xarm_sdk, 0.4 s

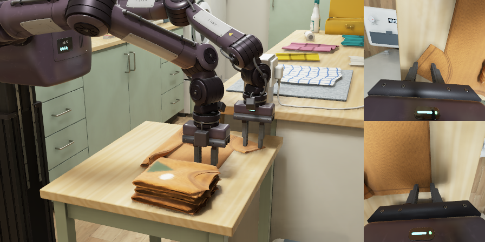R 569 -73 17, 0 0 -100, 100 0 0, 29. L 636 157 17, 0 0 -100, -100 0 0, 34. Base. Camera 914 -1089 494, -36 88 -31, 93 37 -1
right.set_servo_cartesian([568.8, -72.6, 17.0, -179.9, 0.2, 89.8])
right.set_gripper_position(227)
left.set_servo_cartesian([636.5, 156.9, 16.6, 179.8, 0.2, -89.9])
left.set_gripper_position(261)
base.move(0.0, 0.0, 0.0)

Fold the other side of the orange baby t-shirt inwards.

right.set_servo_cartesian([564.7, -72.3, 11.9, -179.8, 0.2, 89.8])
right.set_gripper_position(150)
left.set_servo_cartesian([631.8, 156.3, 12.1, 179.7, 0.2, -89.9])
left.set_gripper_position(138)
